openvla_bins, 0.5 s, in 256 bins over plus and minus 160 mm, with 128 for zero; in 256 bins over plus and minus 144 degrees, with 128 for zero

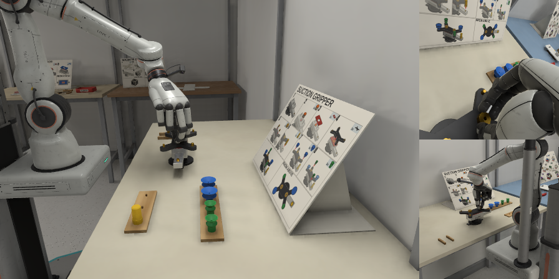R -105 -11 983, 2 95 32, 54 26 -80, 14, tips 22 49 176, 34 86 178, 9 84 177, -14 57 91, -30 56 82. Base. Camera 1253, -2 -95 -31

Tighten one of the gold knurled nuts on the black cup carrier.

130 128 129 129 179 145 0 128 130 127 128 127 127 127 128 128 128 129 123 128 129 124 128 128 128
